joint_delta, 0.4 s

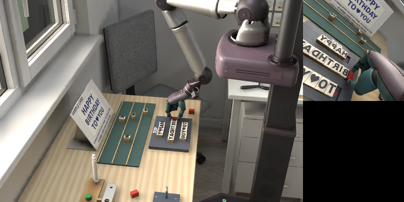R joints 21 93 -9 114 -26 -65 -6, 334 -81 29, 0 0 -100, 99 14 0, 10, tips 15 30 124, 15 65 125, 6 45 62, -10 43 56, -22 42 51. Torso joints 914. Base. Camera 11 1352 986, 25 -82 -51, -96 -29 0

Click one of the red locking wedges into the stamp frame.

R500494499504498501501490t499504499i501495499m500500501r500499501l501500501 B500500500
